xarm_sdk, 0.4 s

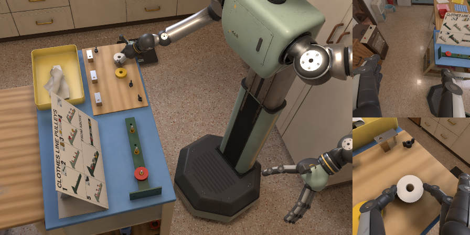R 334 -586 26, 36 -56 -75, -81 -59 4, 52, tips 0 -38 145, 23 98 133, 0 31 146, -23 99 132. L 392 475 467, 72 -15 -68, -27 -96 -7, 126, tips 0 76 145, 23 -74 147, 0 -74 147, -23 -74 147. Base. Camera 912 602 1431, -36 -43 -83, -82 56 7
right.set_servo_cartesian([334.1, -585.6, 26.4, 176.6, -41.5, -51.7])
right.set_gripper_position(348)
right.move_thumb(0.0, -38.0, 144.8)
right.move_index(23.0, 98.3, 132.9)
right.move_middle(0.0, 31.3, 146.1)
right.move_ring(-23.0, 99.1, 132.3)
left.set_servo_cartesian([391.8, 474.6, 467.3, -173.7, -46.8, -20.3])
left.set_gripper_position(850)
left.move_thumb(0.0, 75.8, 144.9)
left.move_index(23.0, -74.1, 146.5)
left.move_middle(0.0, -74.1, 146.5)
left.move_ring(-23.0, -74.1, 146.5)
base.move(0.0, 0.0, 0.0)

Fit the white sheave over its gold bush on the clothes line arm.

right.set_servo_cartesian([333.8, -586.4, 34.2, 176.3, -41.4, -51.4])
right.set_gripper_position(238)
right.move_thumb(0.0, -19.0, 140.8)
right.move_index(23.0, 89.0, 139.9)
right.move_middle(0.0, 7.6, 139.8)
right.move_ring(-23.0, 87.7, 139.6)
left.set_servo_cartesian([391.8, 474.3, 467.5, -173.7, -46.7, -20.3])
